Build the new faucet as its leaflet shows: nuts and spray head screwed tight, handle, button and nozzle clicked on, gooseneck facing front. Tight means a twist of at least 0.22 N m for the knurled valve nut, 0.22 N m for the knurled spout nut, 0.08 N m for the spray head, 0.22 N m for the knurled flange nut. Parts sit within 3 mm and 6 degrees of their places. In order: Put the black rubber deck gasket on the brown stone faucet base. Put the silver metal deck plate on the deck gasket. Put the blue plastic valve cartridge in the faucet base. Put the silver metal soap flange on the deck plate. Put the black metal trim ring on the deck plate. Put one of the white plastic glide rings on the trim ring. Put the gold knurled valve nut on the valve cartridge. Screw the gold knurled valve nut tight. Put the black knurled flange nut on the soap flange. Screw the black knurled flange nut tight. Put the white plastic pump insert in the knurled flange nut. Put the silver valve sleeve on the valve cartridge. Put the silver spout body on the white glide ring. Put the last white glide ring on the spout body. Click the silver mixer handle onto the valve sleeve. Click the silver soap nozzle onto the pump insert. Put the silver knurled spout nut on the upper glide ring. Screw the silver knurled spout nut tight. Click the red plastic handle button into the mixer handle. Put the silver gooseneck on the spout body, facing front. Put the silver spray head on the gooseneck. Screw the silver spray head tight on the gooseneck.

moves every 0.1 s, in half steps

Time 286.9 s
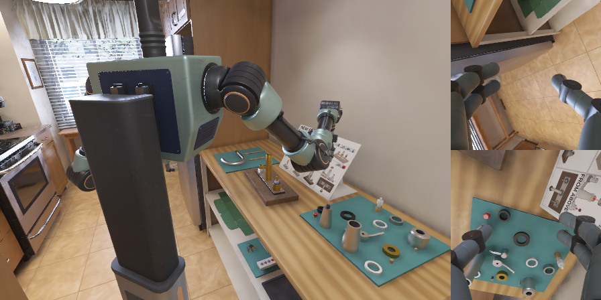C521 R607602472500600500575501566076t500451646i512545647m488544647e565566409 L423624533516572568478570432060t500539645i512462647m488462646e372583425

R552520427t500503500i500497500
R549536430t500504500
R542550435t500499500
R537558437t500504500i500495500m500495500
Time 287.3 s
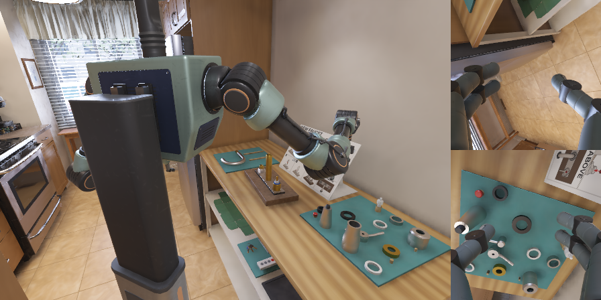C521 R617611458499600499575501566072t500454646i512543647m488543647e571564396 L423624533516572568478570432060t500539645i512462647m488462646e372583425

R532564437t500502500i500499500m500499500
R531566438t500505500i500497500m500497500
R528566443t500501500i500501500m500501500
R526572453
